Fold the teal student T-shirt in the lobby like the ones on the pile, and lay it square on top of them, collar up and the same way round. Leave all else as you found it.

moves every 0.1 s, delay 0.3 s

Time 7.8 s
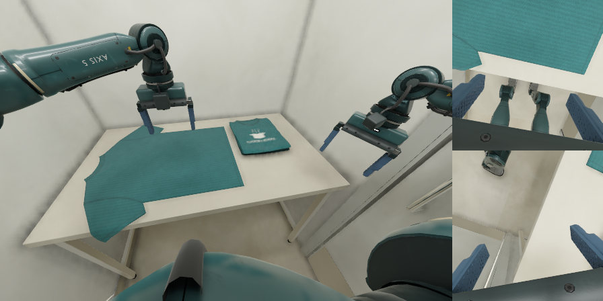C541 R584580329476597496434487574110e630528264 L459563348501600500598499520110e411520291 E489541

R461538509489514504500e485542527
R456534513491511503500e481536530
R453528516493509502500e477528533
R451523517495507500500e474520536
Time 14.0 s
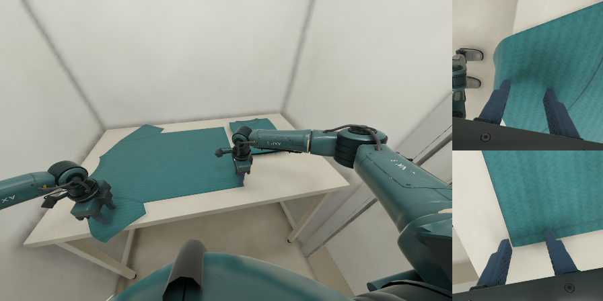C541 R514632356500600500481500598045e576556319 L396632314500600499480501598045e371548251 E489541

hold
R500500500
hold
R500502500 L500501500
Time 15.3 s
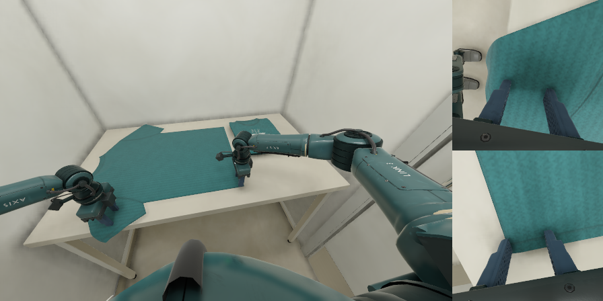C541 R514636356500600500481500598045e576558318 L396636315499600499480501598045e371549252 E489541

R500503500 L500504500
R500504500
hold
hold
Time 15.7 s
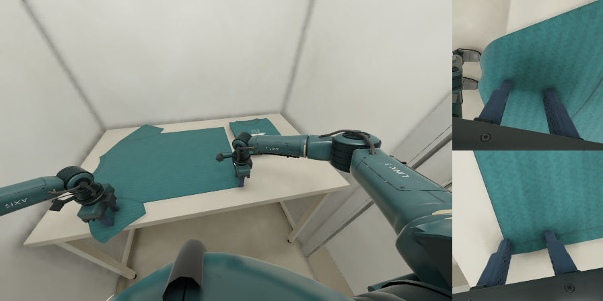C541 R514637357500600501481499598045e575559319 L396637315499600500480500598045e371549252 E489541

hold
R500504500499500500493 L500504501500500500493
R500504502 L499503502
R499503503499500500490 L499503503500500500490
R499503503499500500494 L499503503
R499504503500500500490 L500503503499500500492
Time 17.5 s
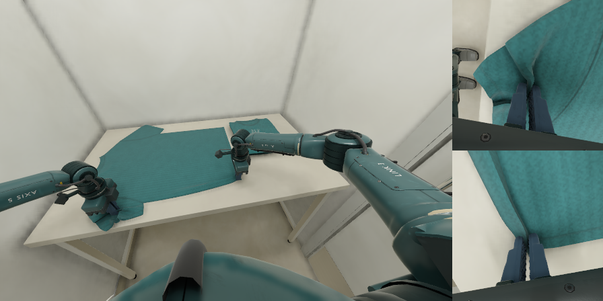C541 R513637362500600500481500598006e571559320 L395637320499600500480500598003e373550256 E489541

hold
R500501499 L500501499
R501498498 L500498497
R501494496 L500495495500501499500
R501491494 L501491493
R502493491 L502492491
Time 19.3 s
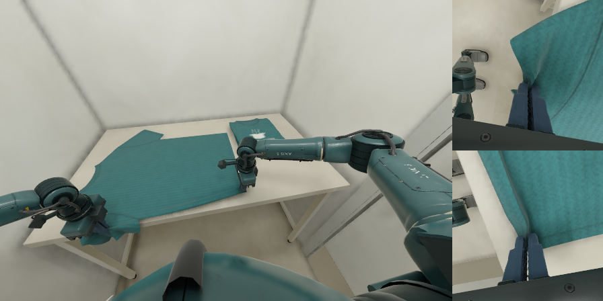C541 R517633341500600500481500598004e585557315 L399632299500600500481500598003e367547238 E489541

R505499473 L506500473
R505500478 L505500479
R503501485 L503500485
R502501492 L501500492
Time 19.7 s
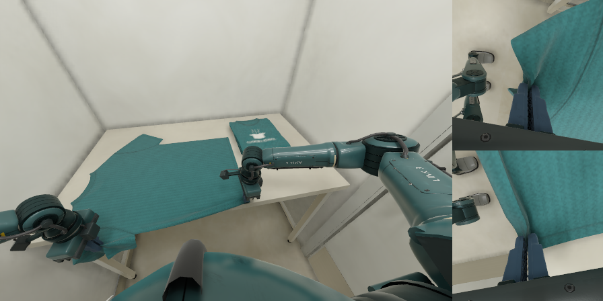C541 R520632329500600500481500598004e591557313 L401632287500600500481500598003e366546229 E489541

hold
R500500500
hold
hold
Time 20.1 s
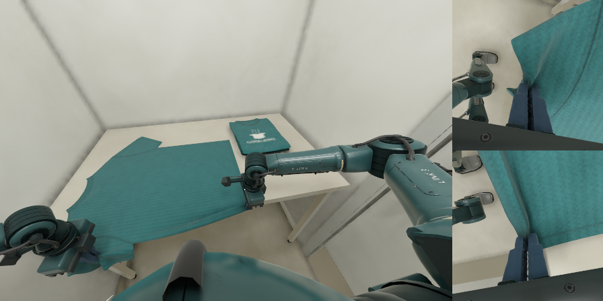C541 R521633324500600499481500598004e592557312 L402632283500600500481500598003e366545225 E489541

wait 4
R500498500 L500496500
R500496500 L500491500
R500494501 L499486502
R500493502 L499481504
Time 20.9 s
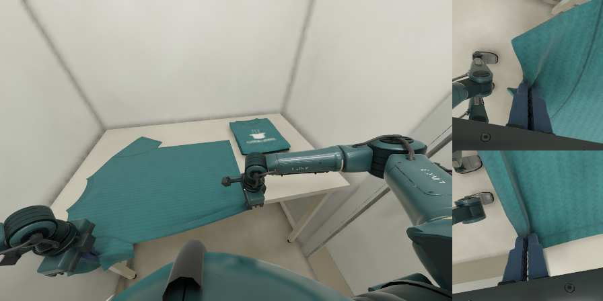C541 R521633324500600499481501598004e592557312 L402632283500600500481500598003e366545226 E489541

R499492503 L499479507
R499490504 L498478510
R499490506 L497479513
R499491507 L497479517
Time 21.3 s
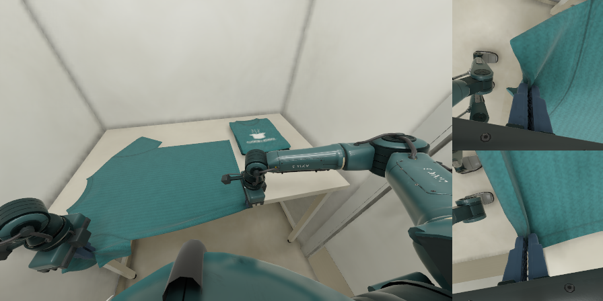C541 R520629325500600499481501598004e592556312 L402624285500600500481500598003e365544224 E489541

R498493508 L497481520
R498493509 L496482522
R498493510 L495484524
R498494511 L495486525e501496519
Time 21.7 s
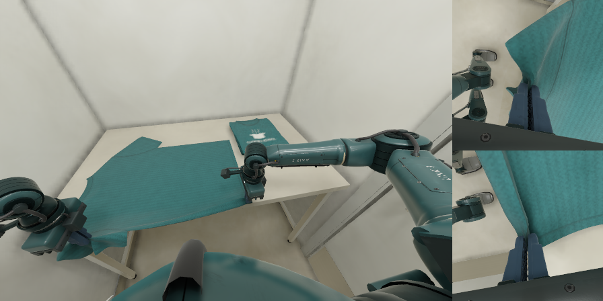C541 R520625328500600499481501598004e592554313 L401615292500600500481500598003e365543227 E489541

R498495512e495495504 L495489527e504495522
R498496512 L494491528
R498497513501501500500 L494494529
R498498512 L494496530
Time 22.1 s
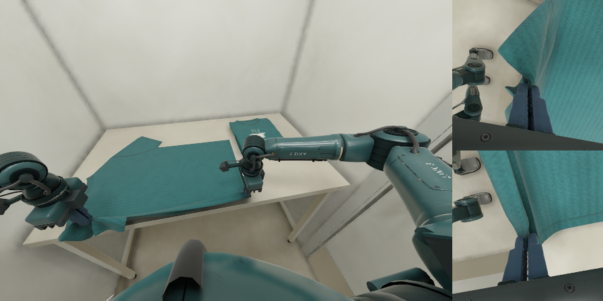C541 R519622332500600499481501598004e591552314 L399609301500600500481500598003e366541233 E489541

R498499513 L494499531
R498500513 L495501530
R498501513 L495503530
R498502512 L494505529
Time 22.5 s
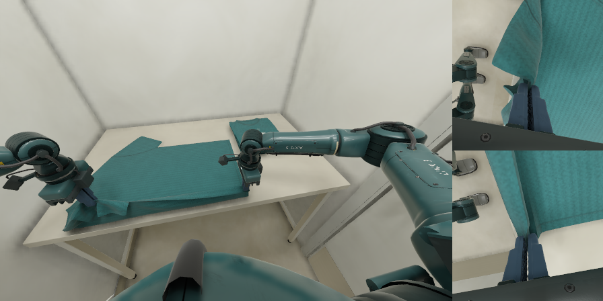C541 R518621338500600500482500598004e588551315 L396606315501600499481501598003e369541246 E489541

R498504512 L495509527
R498505511 L495511526
R498505510 L495513525501500501500
R498506510 L496515523
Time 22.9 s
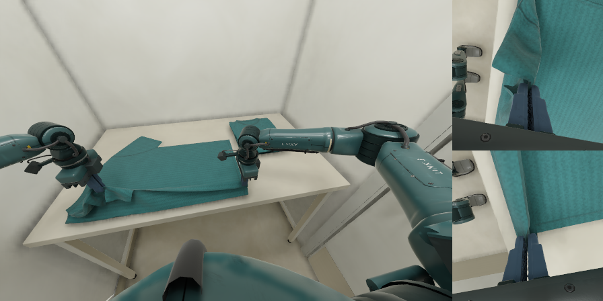C541 R517622344500600500482500598004e586552316 L393609328501600499481501598003e373542257 E489541

R498507509 L496517520
R498508507 L496519518
R499508506 L497520514
R500508505 L498521511e510507513
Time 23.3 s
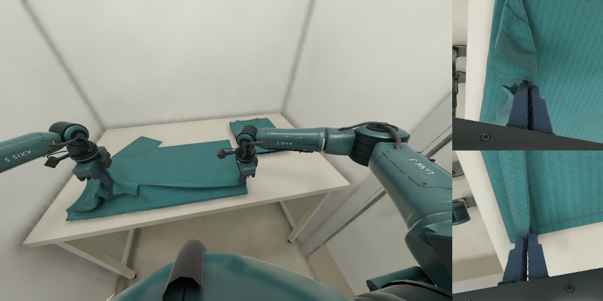C541 R516625348500600500482500598004e583553317 L392616338500600500481500598003e378545266 E489541

R500508503 L499521508
R500508502 L499519506
R499507501 L499516503
R499504501 L500510502
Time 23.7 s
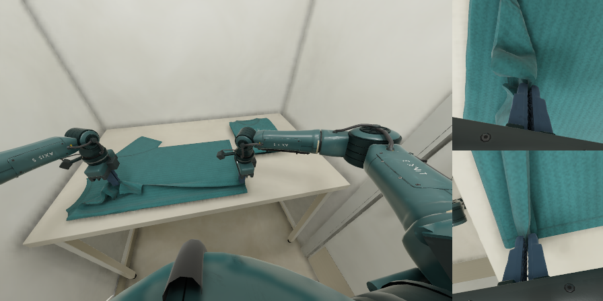C541 R516629350500600500481500598004e581555317 L391625343500600500481500598003e383549271 E489541

R500502501 L500505501
L500502500
hold
hold
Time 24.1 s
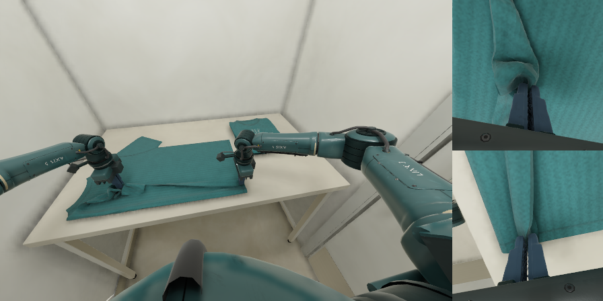C541 R516631351500600500481500598004e580556317 L390630344500600500481500598003e384552273 E489541

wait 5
R500500500500500499511 L500500500500500500512
hold
R500500500500500500500
hold
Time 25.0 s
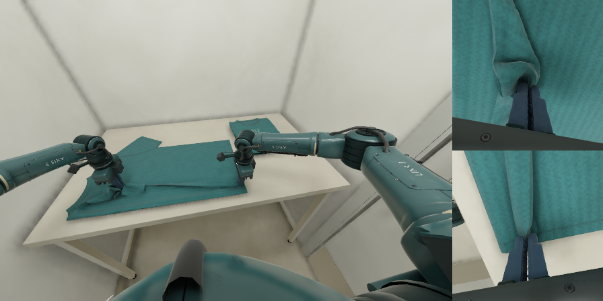C541 R516631351500600500481500598006e580556317 L390630344500600500481500598003e384552273 E489541

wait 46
R500500500500500500515 L500500500500500500515
hold
hold
hold
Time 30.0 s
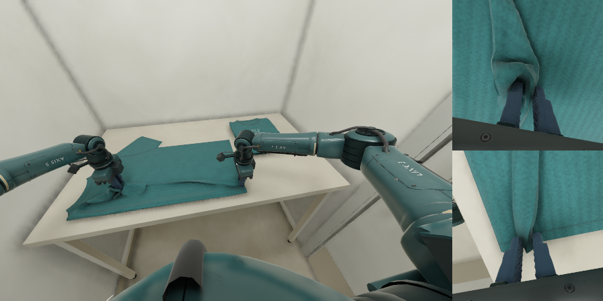C541 R516631351500600500481500598015e580556317 L390630344500600500481500598015e384552273 E489541

R500500500500500500515 L500500500500500500515
hold
hold
hold
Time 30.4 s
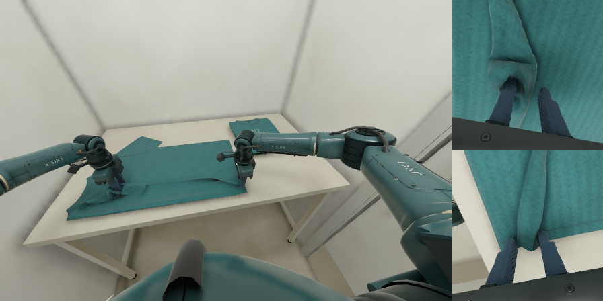C541 R516631351500600500481500598034e580556317 L390630344500600500481500598034e384552273 E489541

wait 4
R499500502 L500500502501500500500
R499500505 L499501504503500500500
R498499509 L498502506505500501500
R497499512 L497503509507500501500
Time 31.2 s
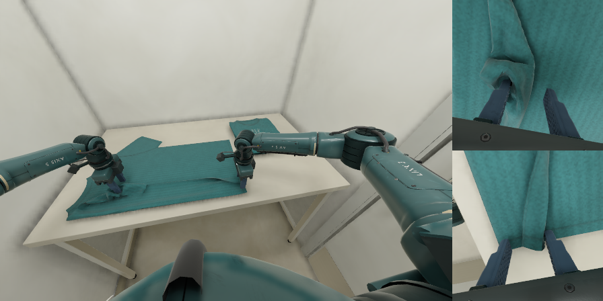C541 R516631351500600500481500598045e580556318 L390630344500600501481499598045e384552273 E489541

R496499514500499500500 L496503511508500501500
R497499515 L496502512509500501500
R497499514 L497501513508500502500
R497499513 L497500514508500502500
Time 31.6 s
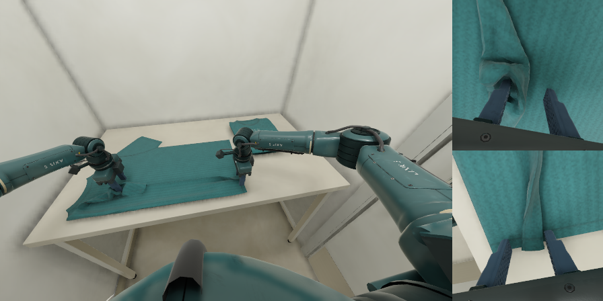C541 R514630356500600500481500598045e577556319 L389631348499599510481490598045e383552271 E489541

R497499513 L497500516508500501500
R497498513 L496499517507500501500
R498497513 L496498517507500501500
R498497513 L496498518507500502500
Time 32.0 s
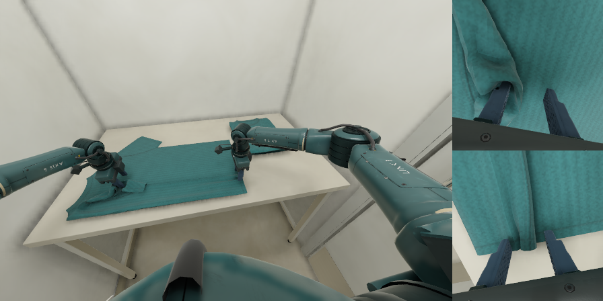C541 R513630362500600500481500598045e572556320 L388631354496597522481477596045e383553271 E489541

R498497512 L496498518507500502500
R497497511 L497498517507500501500
R498496510 L497497516507500501500
R498494510 L497495515506500501500
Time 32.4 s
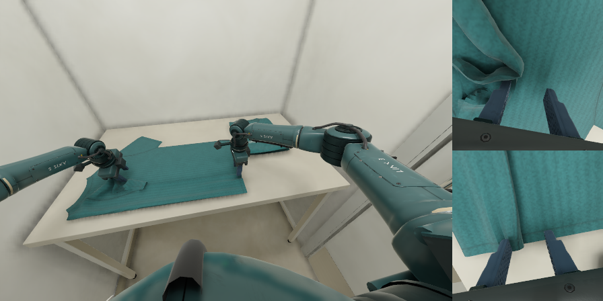C541 R512629367500600500481500598045e568556321 L386630362494595532482468593045e385554273 E489541

R498491509 L497492514505500501500
R499487509 L497488513505500501500
R498482508 L498483512505500501500
R498478507 L498479511505500501500
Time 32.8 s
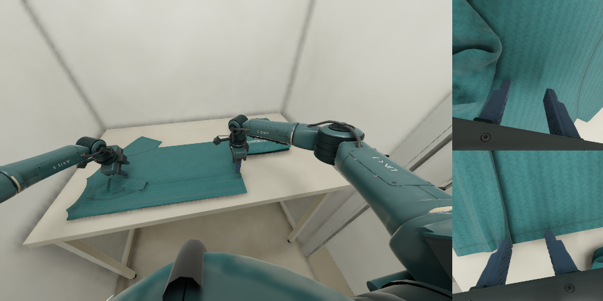C541 R511626371501600500481500598045e565555321 L384628368493591540482459590045e387555275 E489541

R499477507 L498477510504500501500
R500478506 L498478509503500501500
R499483504 L499482507503500500500
R499487503 L499488505502500500500
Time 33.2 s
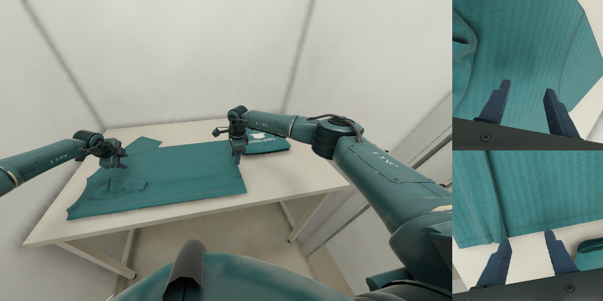C541 R511617375500600500481500598045e563550322 L383620373491588546483453587045e386552275 E489541

L499494502
hold
R500500500
hold
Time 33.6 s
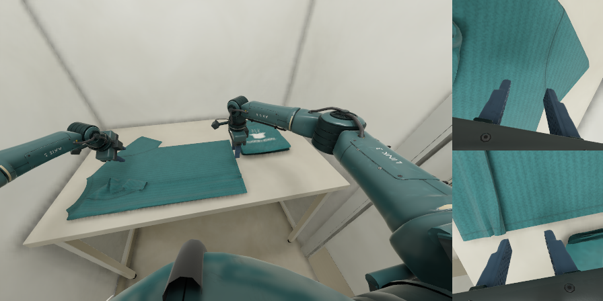C541 R510611376500600500481500598045e563548323 L383614376491587549483450585045e386550275 E489541

hold
L501501496499500500500
L502502491496500499500
L502503484493500499500
L503503478490500498500
L503504474488500498500
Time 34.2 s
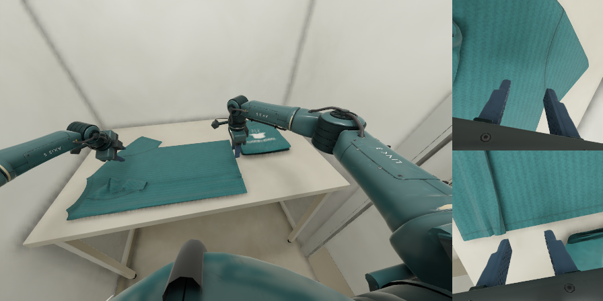C541 R510611376500600500481500598045e562548323 L383614374491587548483452586045e385550275 E489541

L504505473488500498500
L504505472488500498500
L504504472487500498500
L505504472487500497500
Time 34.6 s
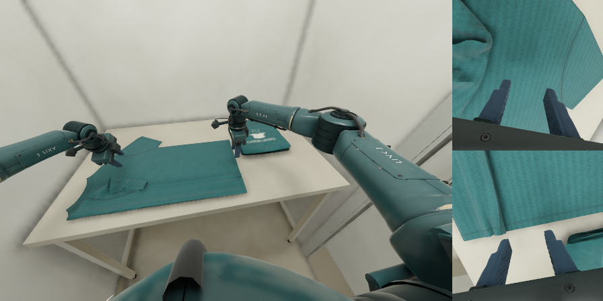C541 R510611376500600500481500598045e562548323 L385616365494594534482465592045e383548272 E489541

L504504473488500497500
L503504474488500498500e498495498
L504503476489500498500
L503502481491500499500
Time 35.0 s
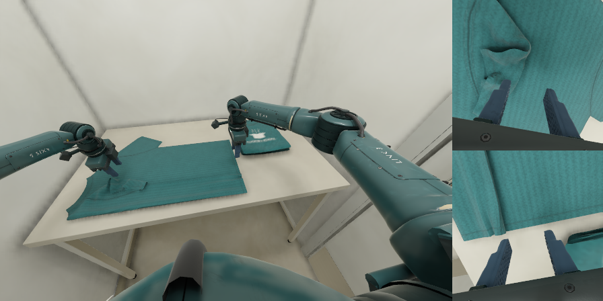C541 R510611376500600500481500598045e562548323 L387618352497599516481483597045e381548270 E489541

L502502487494500499500
L501501494
hold
hold
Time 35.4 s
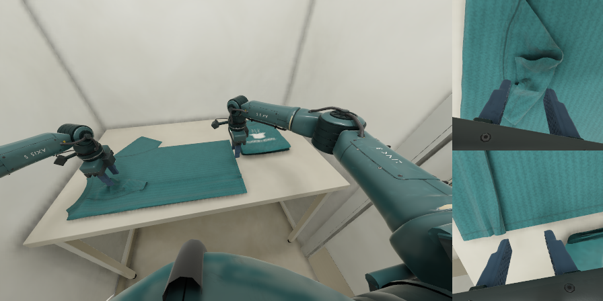C541 R510611376500600500481500598045e562548323 L388619343499600502481498598045e381546269 E489541

hold
L500500500500503500500
L500500500500507500500
L501501500500512500500
L501501501500515500500
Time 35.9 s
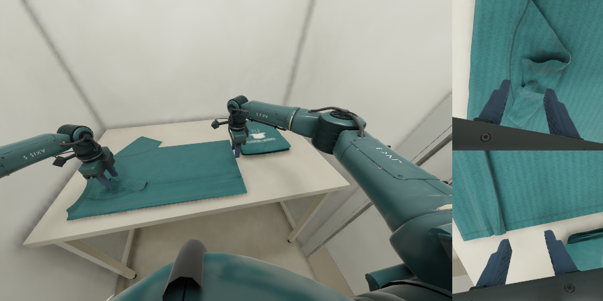C541 R510611376500600500481500598045e562548323 L388619342500600501481499598045e381546269 E489541

L501501501500517500500
L500501501499517500500
L500501500499517500500
L501502500500517500500
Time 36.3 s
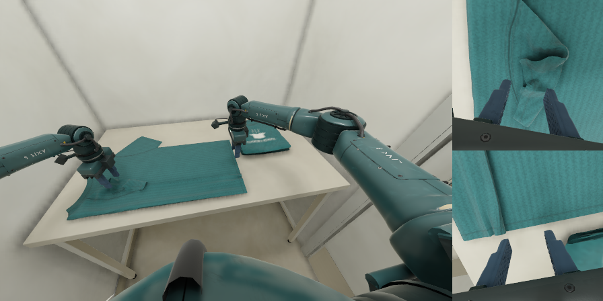C541 R510611376500600500481500598045e562548323 L389619343500600501500499600045e381547269 E489541

L500502500500517500500
L500502501500516500500
L501502501500516500500
L500503501500517500500
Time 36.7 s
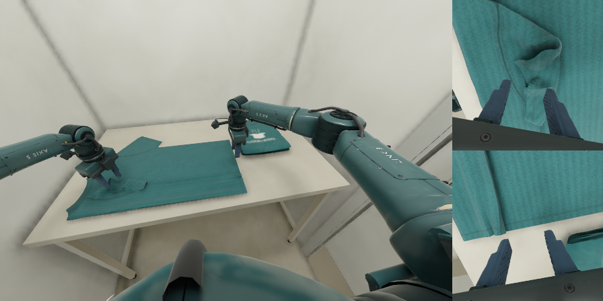C541 R510611376500600500481500598045e562548323 L389620343500600500526500596045e381547270 E489541

L500503501500517500500
L500503501500516500500
L500503501500516500500
L500503500500517500500
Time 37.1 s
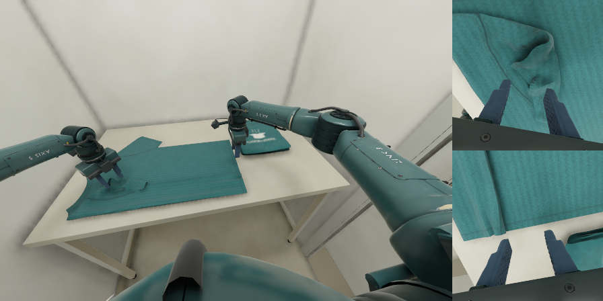C541 R510611376500600500481500598045e562548323 L389621343500600500550500587045e382548270 E489541

L500503500500517500500
L500504500500516500500
L500505501500516500500
L500505501500517500500
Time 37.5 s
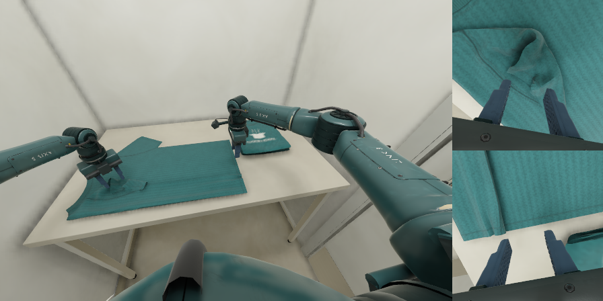C541 R510611376500600500481500598045e562548323 L389622343500600500570500571045e382549271 E489541

L500504501500517500500
L501504501500516500500
L501505501500515500500
L500506501500514500500
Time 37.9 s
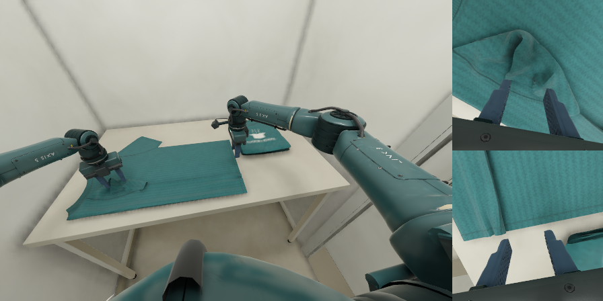C541 R510611376500600500481500598045e562548323 L389625343500600500586500551045e383550271 E489541

L499508500500511500500
L500511500500508500500
L500514501500506500500
L500514501500506500500
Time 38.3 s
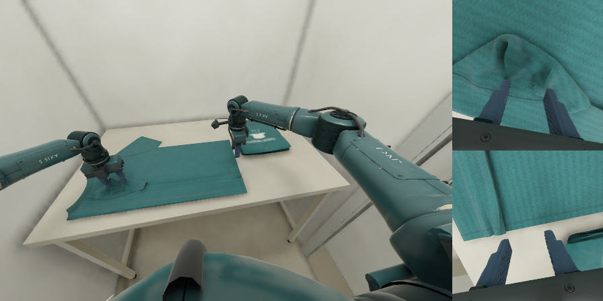C541 R510611376500600500481500598045e562548323 L389627344500600500595500531045e383551272 E489541

L500512501500505500500
L500509501500504500500
L499505500
hold
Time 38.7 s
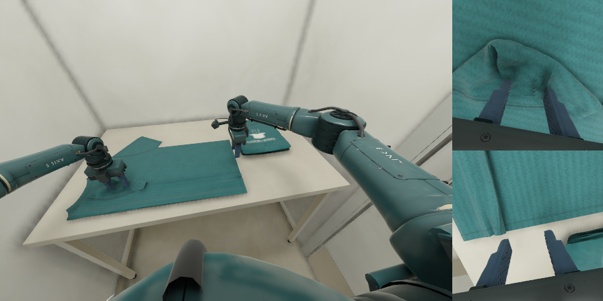C541 R510611376500600500481500598045e562548323 L389633344500600500598500522045e385554273 E489541

hold
L500501500
hold
hold
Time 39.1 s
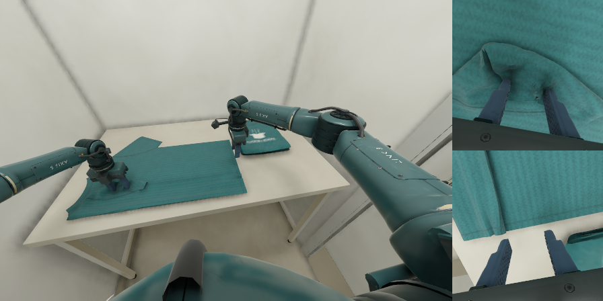C541 R510611376500600500481500598045e562548323 L389634344500600500598500519045e385555273 E489541

hold
L500500500500500500490
L500500500500500500490
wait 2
L500501500500500500493
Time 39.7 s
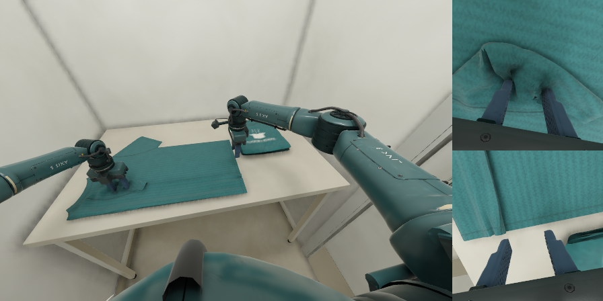C541 R510611376500600500481500598045e562548323 L389634344500600500598500520035e385555273 E489541

hold
hold
hold
L500500500500500500492
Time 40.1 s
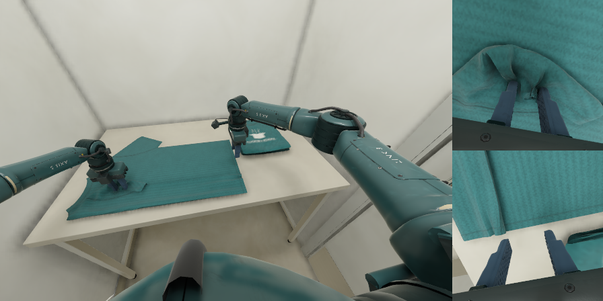C541 R510611376500600500481500598045e562548323 L389634344500600500598500520028e385555273 E489541

hold
hold
hold
L500500500500500500493
hold
